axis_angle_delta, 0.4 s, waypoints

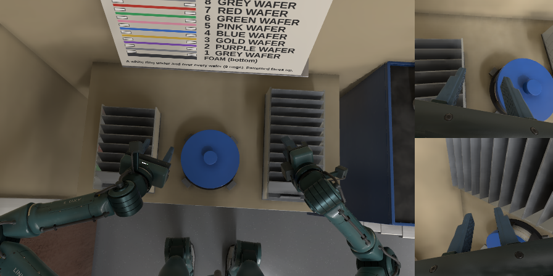R 464 -170 1011, 62 21 -76, -71 -27 -65, 33. L 441 166 1019, 65 -18 -74, -26 -97 1, 56. Base. Camera 309 29 1957, 17 1 -98, 6 -100 0

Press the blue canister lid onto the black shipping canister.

right position: 0.0 0.0 0.0
left position: 0.1 0.4 0.0; rotation: 0.60 -0.29 0.74 0.2
base: 0.0 0.0 0.0
